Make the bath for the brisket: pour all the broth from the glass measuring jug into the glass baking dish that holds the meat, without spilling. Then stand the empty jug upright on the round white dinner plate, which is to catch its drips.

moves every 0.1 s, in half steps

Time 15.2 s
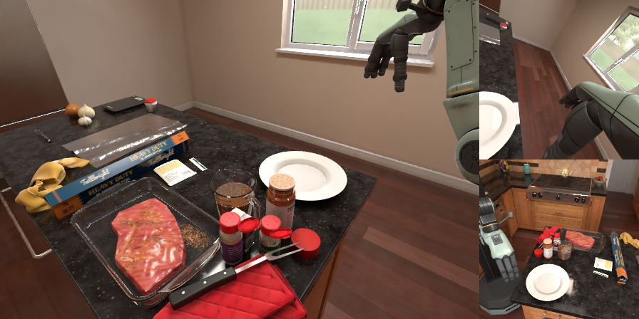C532 R591545421500600500492500600115t519487648i527625649m505626650r484626645e604556340

hold
Rt500498500i500503499m500501500
Rt500490496i500512494m500507496r500503498
Rt499481490i500519489m500517489r500512493
Rt500476484i500523483m500526482r500522485
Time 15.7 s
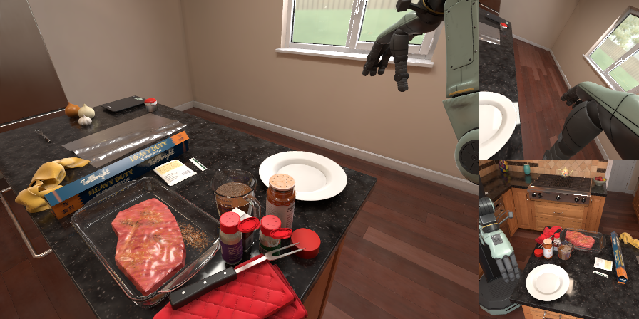C532 R591545421500600500492500600115t519473641i527639642m505638642r484634641e604556340

Rt501480484i500519482m500522482r500523483
Rt501488489r500514488
Rt497495494i500506493m500505494r500507493
Rt499498497r500505495
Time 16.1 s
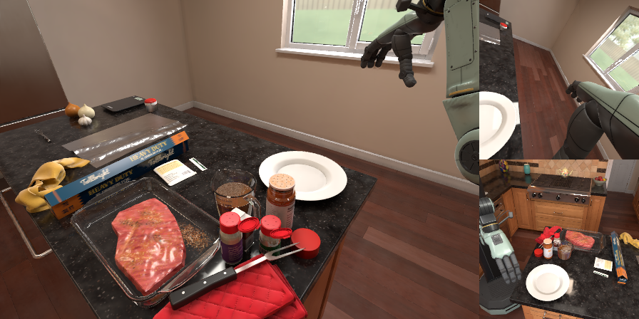C532 R591545421500600500492500600115t518457627i527655626m505656627r484653625e604556340

Rt500500499i500499501m500499501r500501499
R494502498t502504503i500495505m500495505r500495505
R484504494t501507507i500492508m500492508r500490509
R464508487498498502500t500510510i500490509m500490509r500489510
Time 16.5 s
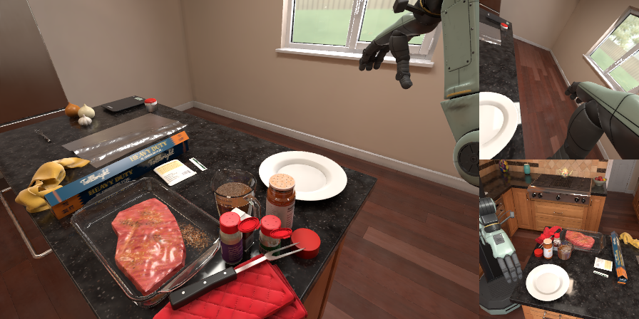C532 R589545420500600500491500600115t519462631i527649632m505650633r484648631e603556339

R441514480498496506500t500511509i500489509m500490509r500489509
R423522474496494512500t500512507i500489508m500489508r500489508
R413528473493492518500t500509505i500489508m500489508r500494504
R409534473491488524500t500505503i500495504m500494504r500495503
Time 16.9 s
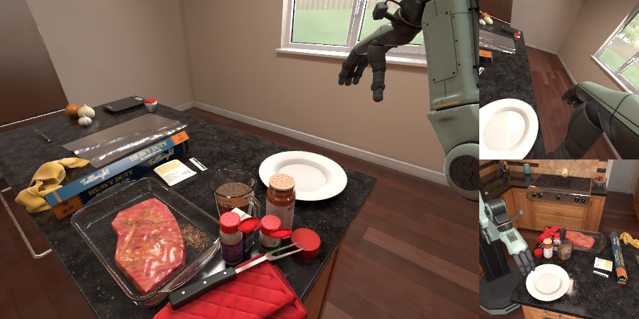C532 R571551414489599495486503599115t519475641i527636643m505636644r484636640e598559335

R409536473491488526500t500503502i500496503m500496503
R411540473489488526500t500502501
R411542475489488526500t500499500i500497501m500498501
R411546475491488526500t500504500i500494502m500496501
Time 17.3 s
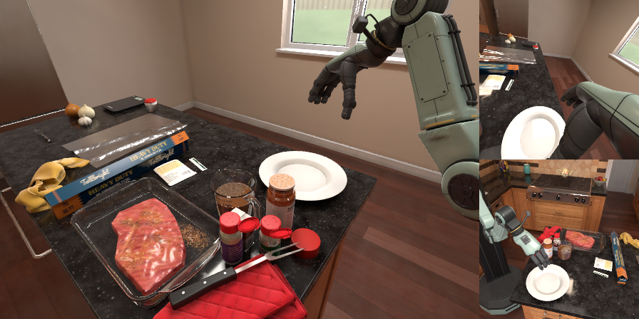C532 R550559408472595486476507597115t519477642i527632645m505633646r484634641e595564330

R413548475491488526500t500499499i500501499m500500499
R415552475491486526500t500501501i500502499m500501499
R417552479491486528500i500503499
R419556478489488530500m500501500
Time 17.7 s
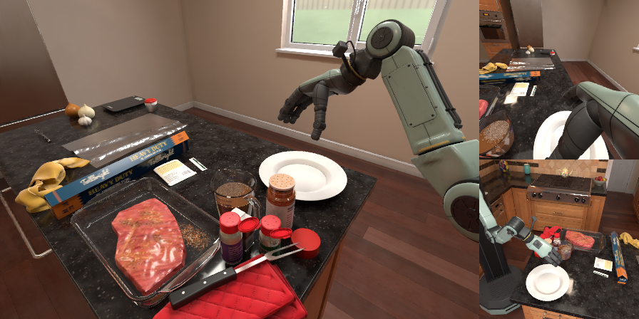C532 R530570402456586475464509593115t519479643i527633644m505633645r484634641e593569323

R423558478489488530500
R425560478489488530500
R427560480489488530500
R433562480489486530500
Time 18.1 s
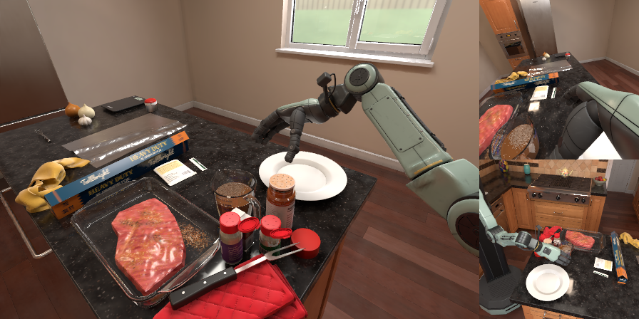C532 R513583396442572462452508588115t519479643i527633645m505634645r484634641e593572318

R439562482489486532500
R447560484489488532500
R455558483489488532500
R468550487489488528500
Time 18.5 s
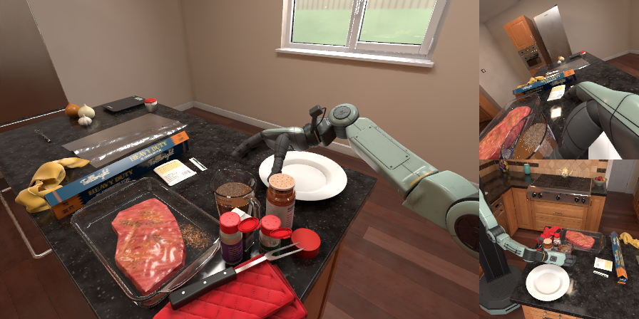C532 R502595392433553449441503581115t519479643i527633645m505634645r484634641e592572318

R478540491491490524500
R486530492494494516500
R492526492498498508500
R496516494500500504500
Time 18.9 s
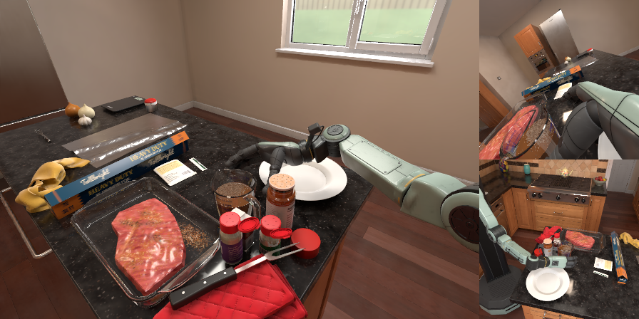C532 R498601390430544444437500578115t519479643i527633645m505634645r484634641e591570320

R498506498
hold
hold
R500500500
R498502496
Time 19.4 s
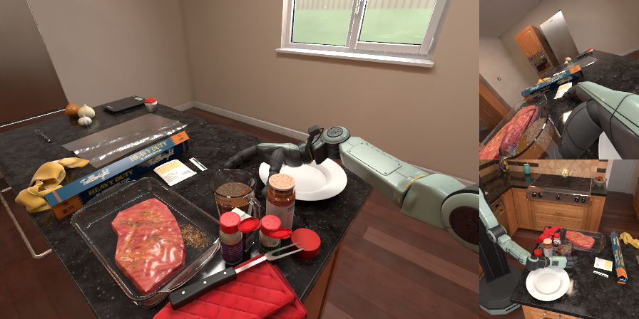C532 R498602389430544444438500578115t519479643i527633645m505634645r484634641e591571320

R492506490
R485512480
R479516473
R475516467
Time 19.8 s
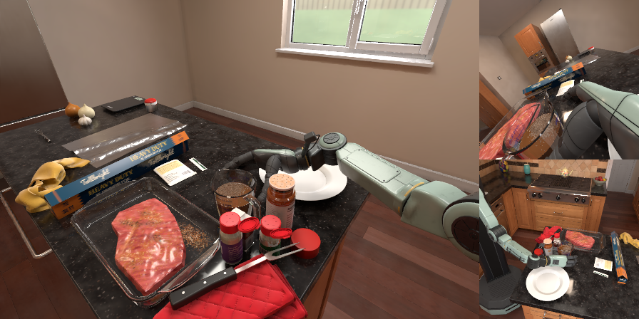C532 R494604385430544444437500578115t519479643i527633645m505634645r484634641e590572317

R477512467
R481512471
R485508476
R490506484
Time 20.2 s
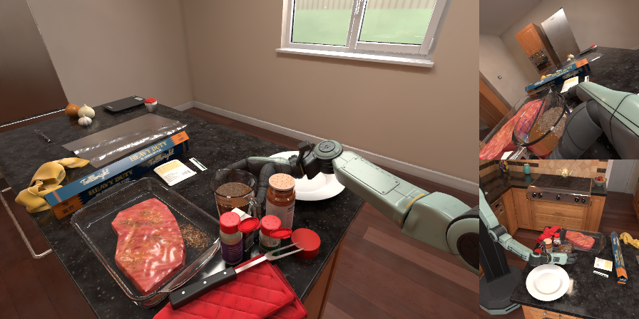C532 R491607379430544444438500578115t519479643i527633645m505634645r484634641e589575312

R494504490
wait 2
R500500500
hold
Rt500502501i500498501m500498501r500499501
Rt500506503i500495503m500495503r500496503
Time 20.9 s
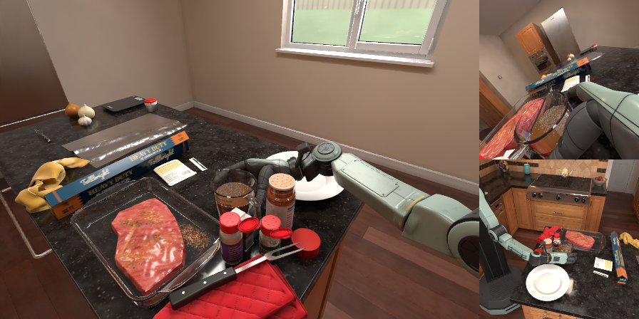C532 R490607378430544444438500578115t519479643i527633645m505633645r484634641e589575312

Ri500495503r500495503
Ri500495503m500495503r500494503
Rt500503502i500494503m500495502r500494502
Ri500494502m500495501r500495501
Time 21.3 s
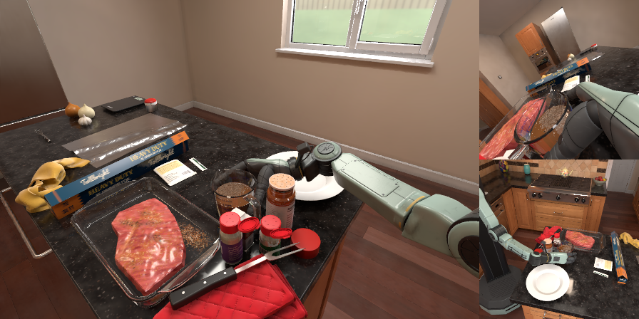C532 R490607378430544444437500578115t519484646i527626649m505627649r484627645e589575312

Rt500498499i500495501m500495501r500496501
Ri500496500m500496500r500495500
Rt501499499i500495500m500494500r500495500
Ri500495500m500495500r500495500
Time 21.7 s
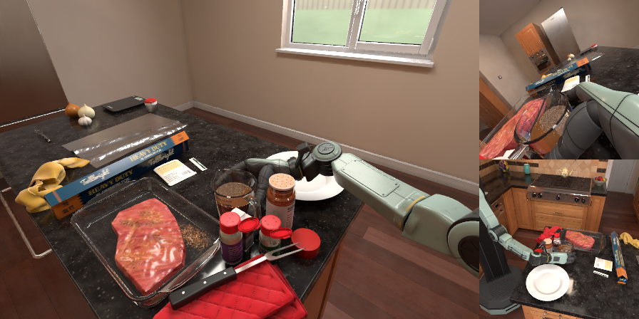C532 R490607378430544444438500578115t519483645i527620650m505622650r484621645e589575312

Ri500494500m500494500r500495500
Ri500495500m500494500r500495500
Ri500495500m500495500r500495500
Ri500495500m500495500r500495500
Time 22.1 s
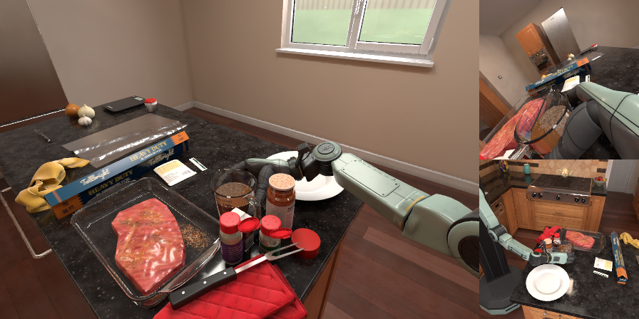C532 R490607378430544444438500578111t520482645i527612650m505613650r484614645e589575312

Ri500495500m500495500r500495500
Ri500495500m500495500r500495500
Ri500495500m500495500r500495500
Ri500495500m500495500r500495500
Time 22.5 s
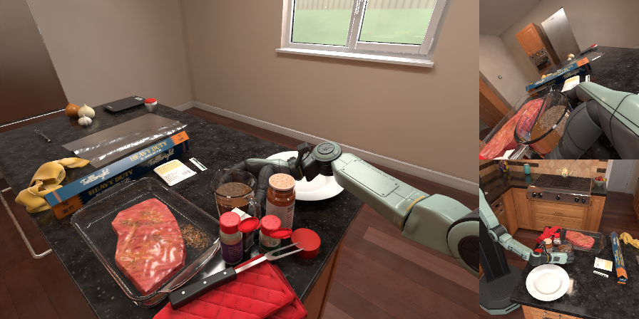C532 R490607378430544444438500578105t520482645i527605650m505607650r484607645e589575312

Ri500495500m500495500r500495500
Ri501500500m500495500r500495500
Rm500495500r500495500
Rm500495500r500495500
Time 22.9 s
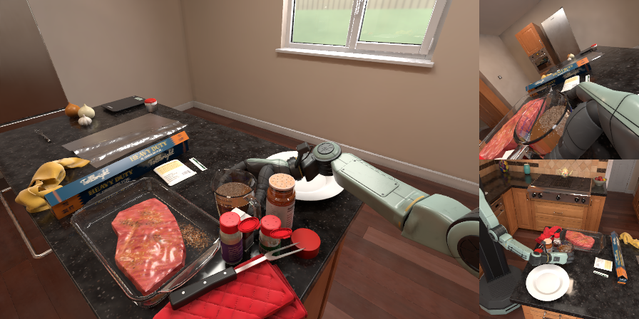C532 R490607378430544444438500578102t520482645i528604650m505602650r484601645e589575312

Rt500504501i500497500m500499500
Rt500512503i499492500m500497500
Rt500521504i499487499m500495499
Rt500525504i499484499m500492499
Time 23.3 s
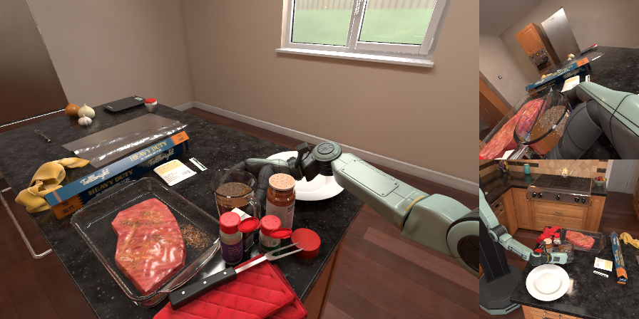C532 R490607378430544444437500578094t520488647i527603650m505601650r484598645e589575312

hold
Rt500529506i500476498m500484498r500497500
Rr500493500
Rt501530505r500493500
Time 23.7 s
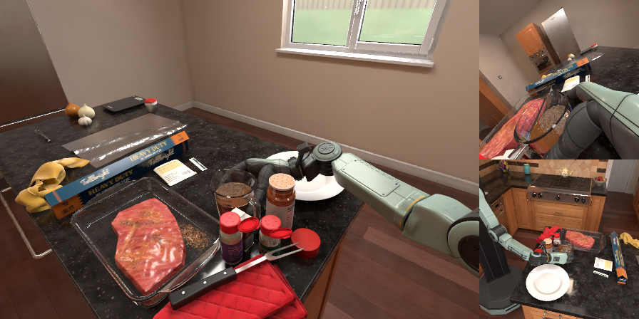C532 R490607378430544444437500578096t519487647i527603650m505601650r484596645e589575312

Rt502534506i500477498m500486498r500497500
hold
hold
R498500500498500500500
